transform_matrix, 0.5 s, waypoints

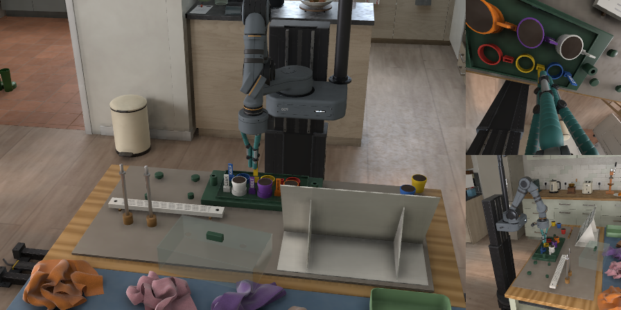R 412 -102 104, 0 0 -100, 87 -49 0, 6. Base. Camera 2207 186 1141, -86 -17 -48, -19 98 -2
matrix: 0.494 0.869 -0.002 0.412 0.869 -0.494 0.002 -0.102 0.001 -0.003 -1.000 0.104; gripper: 0.006
base: 0.000 0.000 0.000

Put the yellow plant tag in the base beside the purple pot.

matrix: 0.501 0.865 -0.001 0.412 0.865 -0.501 0.006 -0.102 0.005 -0.004 -1.000 0.100
